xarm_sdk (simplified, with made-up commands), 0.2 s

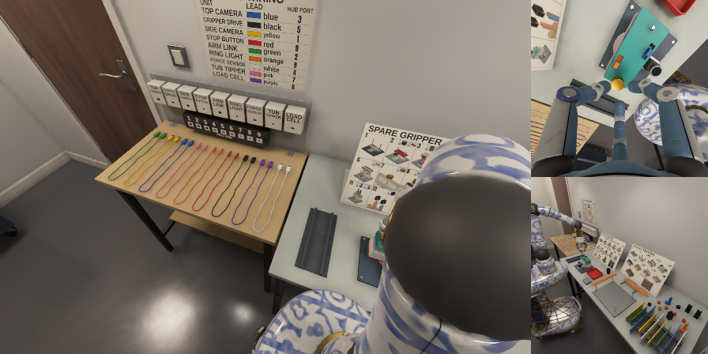R 386 -54 966, 0 -1 -100, -100 0 0, 30, tips 0 -23 146, 20 11 146, -20 12 146. Base. Camera 14 178 1477, 63 22 -75, 33 -94 0
arm.set_servo_cartesian([385.7, -54.4, 966.0, 179.8, -0.3, -89.8])
arm.set_gripper_position(180)
arm.move_thumb(0.0, -23.0, 146.1)
arm.move_index(20.2, 11.0, 146.0)
arm.move_middle(-19.8, 11.9, 146.5)
base.move(0.0, 0.0, 0.0)

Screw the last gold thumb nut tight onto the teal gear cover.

arm.set_servo_cartesian([386.1, -54.4, 965.9, 179.8, -0.4, -90.3])
arm.set_gripper_position(182)
arm.move_thumb(0.0, -22.5, 145.7)
arm.move_index(20.4, 10.9, 146.0)
arm.move_middle(-19.7, 12.3, 146.8)
base.move(-1.7, -15.4, 0.0)
